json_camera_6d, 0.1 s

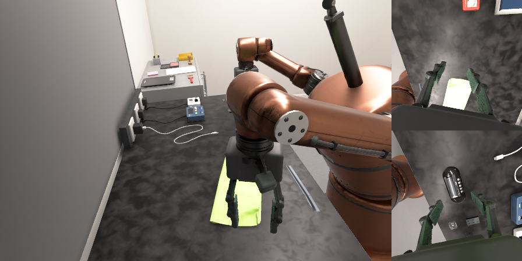R 229 -106 1199, 10 88 47, -99 10 1, 85. L 120 183 543, 10 87 48, -96 -4 27, 65. Camera 580, -10 -87 -48
{"right": {"position": [0.229, -0.106, 1.199], "rotation": [0.037, 0.473, -0.880, -0.995, 0.102, 0.013], "gripper": 0.085}, "left": {"position": [0.120, 0.183, 0.543], "rotation": [-0.251, 0.489, -0.835, -0.963, -0.035, 0.269], "gripper": 0.065}}

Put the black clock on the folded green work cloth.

{"right": {"position": [0.230, -0.105, 1.201], "rotation": [0.037, 0.477, -0.878, -0.995, 0.101, 0.013], "gripper": 0.085}, "left": {"position": [0.120, 0.183, 0.542], "rotation": [-0.251, 0.489, -0.835, -0.963, -0.036, 0.269], "gripper": 0.065}}
